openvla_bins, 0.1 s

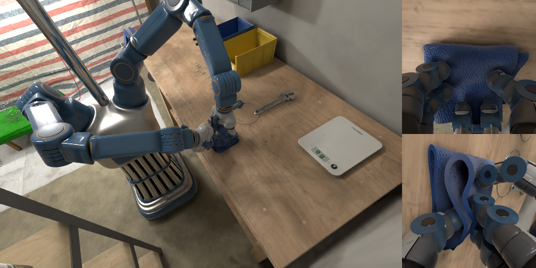R 48 14 729, 62 -2 79, 41 -85 -34, 0, tips 0 -11 115, 16 8 120, -17 7 119. L 85 -17 753, 4 61 79, 62 61 -50, 40, tips 0 32 116, 15 -31 118, -15 -30 117. Camera 642, -14 -59 -80

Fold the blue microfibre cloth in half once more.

128 128 128 128 128 128 0 128 128 128 128 128 128 128 128 128 128 128 128 128 128 128 89 128 128 128 128 128 128 128 128 128
